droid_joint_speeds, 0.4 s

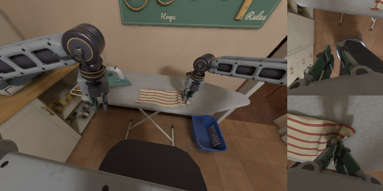R joints 112 44 -117 101 -74 74 -126, 566 -183 903, 0 5 -100, -5 -100 -5, 5. L joints 107 66 -81 140 -68 110 -76, 319 230 1042, -2 18 -98, 45 -88 -17, 20. Torso joints 256. Camera 103 13 1345, 69 12 -71, 17 -99 0

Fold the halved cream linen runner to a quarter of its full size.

[0.10, -0.13, 0.08, -0.04, 0.06, 0.20, 0.12, 0.94, 0.00, -0.01, 0.00, 0.00, 0.00, 0.00, 0.00, 0.82, 0.000]
